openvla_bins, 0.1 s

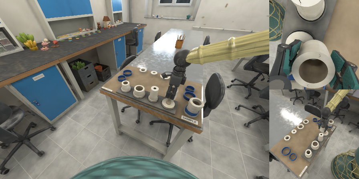R 237 22 629, 0 75 66, 47 -59 66, 66. Base. Camera 1400, 0 -74 -67

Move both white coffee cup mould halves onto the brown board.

137 119 142 128 128 128 121 128 128 128
